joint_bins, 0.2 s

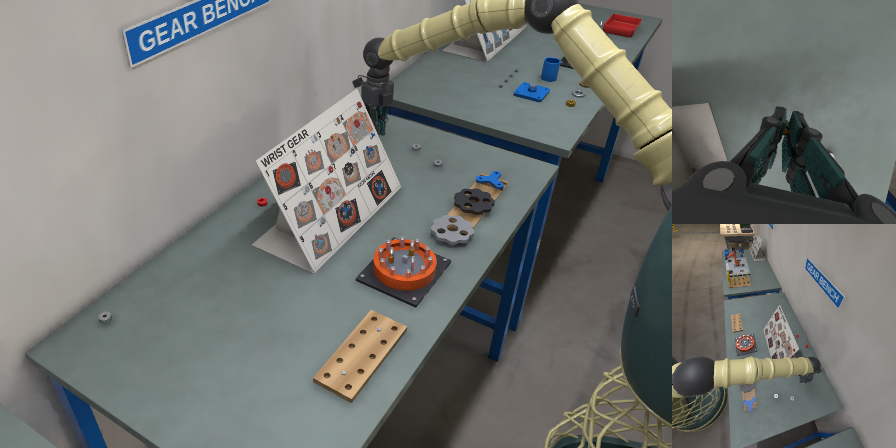R joints 133 33 -5 68 -20 -60 25, 823 -652 81, 0 0 -100, -69 -72 0, 7. Torso joints 555. Base. Camera 569 972 1019, 18 -76 -62, -98 -22 -1

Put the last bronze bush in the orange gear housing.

143 127 124 140 124 127 125 14 128 128 128 128
